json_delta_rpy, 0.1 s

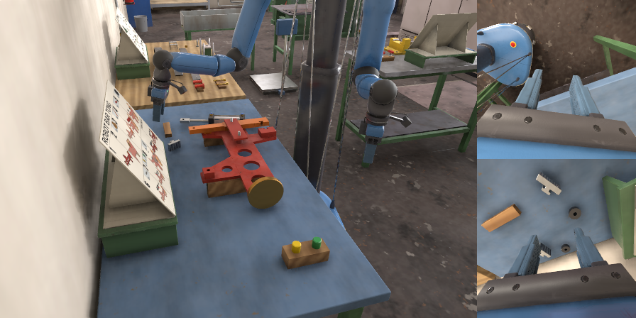R 471 -492 158, 8 -17 -98, 92 40 0, 56. L 397 309 146, 0 0 -100, 99 10 0, 46. Base. Camera 1491 351 765, -76 -36 -54, -43 90 0

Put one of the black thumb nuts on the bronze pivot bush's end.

{"right": {"position": {"x": 10.9, "y": -23.3, "z": 2.3}, "rotation": {"roll": -0.9, "pitch": -0.6, "yaw": 6.2}}}
